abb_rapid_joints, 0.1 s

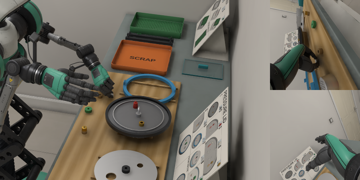R joints 32 45 22 133 33 -80 91, 499 -366 434, 86 42 -28, 48 -86 20, 96, tips 15 -12 123, 21 106 124, 4 106 125, -13 107 122, -28 104 102. L joints -1 55 -12 132 45 -47 -48, 451 193 26, 63 17 -76, -25 97 1, 4, tips 15 -34 124, 16 -60 125, 6 -45 64, -10 -42 58, -22 -42 52. Torso joints 256. Base. Camera 781 -1453 1149, -11 83 -55, 98 17 6
T_ROB_R: MoveAbsJ [32.3,44.9,22.0,132.8,32.7,-80.4,90.7], vmax, fine, tool0;
T_ROB_R: g_MoveTo 96.0;
T_ROB_R: Set_thumb [15.0,-12.0,123.1];
T_ROB_R: Set_index [21.1,105.7,124.2];
T_ROB_R: Set_middle [3.9,106.2,125.3];
T_ROB_R: Set_ring [-12.5,106.7,121.6];
T_ROB_R: Set_little [-28.1,104.4,102.2];
T_ROB_L: MoveAbsJ [-1.2,54.5,-11.6,131.8,45.2,-47.5,-48.0], vmax, fine, tool0;
T_ROB_L: g_MoveTo 3.8;
T_ROB_L: Set_thumb [15.1,-33.7,124.0];
T_ROB_L: Set_index [15.6,-60.4,125.1];
T_ROB_L: Set_middle [6.5,-44.6,64.4];
T_ROB_L: Set_ring [-9.7,-41.9,57.8];
T_ROB_L: Set_little [-21.9,-41.6,52.1];
Set_torso [255.6];
Set_base [0.0,0.0,0.0];

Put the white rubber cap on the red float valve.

T_ROB_R: MoveAbsJ [32.4,44.9,21.9,132.7,32.7,-80.4,90.7], vmax, fine, tool0;
T_ROB_L: MoveAbsJ [-0.3,54.7,-11.7,131.6,45.8,-47.9,-48.0], vmax, fine, tool0;
T_ROB_L: g_MoveTo 0.0;
T_ROB_L: Set_thumb [16.0,-39.5,122.7];
T_ROB_L: Set_index [16.5,-54.7,123.9];
T_ROB_L: Set_middle [6.4,-44.7,65.1];
T_ROB_L: Set_ring [-9.8,-42.0,57.7];
T_ROB_L: Set_little [-21.6,-41.7,51.9];
